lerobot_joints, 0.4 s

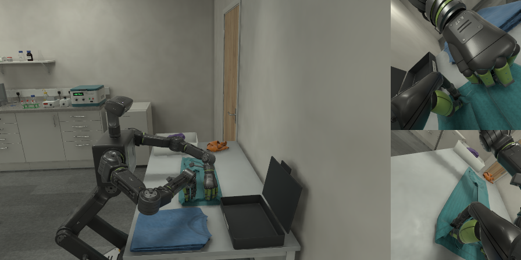R joints 71 48 -81 108 98 -56 -37, 413 -93 30, 0 2 -100, 1 100 2, 2, tips 15 37 125, 21 53 126, 5 55 126, -13 47 122, -28 49 110. L joints 78 6 -84 59 104 -58 -47, 532 -97 28, 0 -3 -100, 1 100 -3, 1, tips 15 -34 125, 21 -49 125, 9 -51 126, -12 -47 122, -28 -49 109. Torso joints 348. Base. Camera 426 -1432 852, 3 95 -30, 100 -4 -2
{"right_j1.pos": 71.2, "right_j2.pos": 48.0, "right_j3.pos": -81.1, "right_j4.pos": 107.7, "right_j5.pos": 98.3, "right_j6.pos": -56.5, "right_j7.pos": -37.3, "right_grip.pos": 2, "right_thumb_x.pos": 14.9, "right_thumb_y.pos": 36.9, "right_thumb_z.pos": 125.3, "right_index_x.pos": 21.0, "right_index_y.pos": 52.6, "right_index_z.pos": 126.3, "right_middle_x.pos": 5.3, "right_middle_y.pos": 55.2, "right_middle_z.pos": 126.3, "right_ring_x.pos": -12.6, "right_ring_y.pos": 47.4, "right_ring_z.pos": 122.0, "right_little_x.pos": -27.6, "right_little_y.pos": 48.6, "right_little_z.pos": 109.7, "left_j1.pos": 77.6, "left_j2.pos": 6.2, "left_j3.pos": -84.1, "left_j4.pos": 58.7, "left_j5.pos": 104.2, "left_j6.pos": -58.1, "left_j7.pos": -47.0, "left_grip.pos": 1, "left_thumb_x.pos": 15.3, "left_thumb_y.pos": -33.9, "left_thumb_z.pos": 124.5, "left_index_x.pos": 21.3, "left_index_y.pos": -48.7, "left_index_z.pos": 125.1, "left_middle_x.pos": 8.7, "left_middle_y.pos": -51.2, "left_middle_z.pos": 126.0, "left_ring_x.pos": -12.4, "left_ring_y.pos": -46.8, "left_ring_z.pos": 121.9, "left_little_x.pos": -27.8, "left_little_y.pos": -48.6, "left_little_z.pos": 109.3, "t1.pos": 347.7, "forward.pos": 0.0, "left.pos": 0.0, "turn_left.pos": 0.0}

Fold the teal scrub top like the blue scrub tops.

{"right_j1.pos": 71.1, "right_j2.pos": 48.5, "right_j3.pos": -81.0, "right_j4.pos": 107.8, "right_j5.pos": 98.5, "right_j6.pos": -56.6, "right_j7.pos": -37.8, "right_grip.pos": 0, "right_thumb_x.pos": 20.1, "right_thumb_y.pos": 79.3, "right_thumb_z.pos": 102.0, "right_index_x.pos": 18.3, "right_index_y.pos": 27.5, "right_index_z.pos": 113.8, "right_middle_x.pos": 5.1, "right_middle_y.pos": 42.0, "right_middle_z.pos": 119.8, "right_ring_x.pos": -12.4, "right_ring_y.pos": 47.9, "right_ring_z.pos": 121.2, "right_little_x.pos": -27.5, "right_little_y.pos": 48.5, "right_little_z.pos": 109.7, "left_j1.pos": 77.8, "left_j2.pos": 6.4, "left_j3.pos": -84.1, "left_j4.pos": 59.2, "left_j5.pos": 104.1, "left_j6.pos": -58.2, "left_j7.pos": -46.5, "left_grip.pos": 0, "left_thumb_x.pos": 19.9, "left_thumb_y.pos": -73.0, "left_thumb_z.pos": 105.1, "left_index_x.pos": 18.2, "left_index_y.pos": -26.9, "left_index_z.pos": 114.0, "left_middle_x.pos": 4.5, "left_middle_y.pos": -38.0, "left_middle_z.pos": 118.9, "left_ring_x.pos": -12.4, "left_ring_y.pos": -46.6, "left_ring_z.pos": 121.8, "left_little_x.pos": -27.8, "left_little_y.pos": -49.3, "left_little_z.pos": 109.3, "t1.pos": 347.7, "forward.pos": 0.0, "left.pos": -0.1, "turn_left.pos": 0.0}
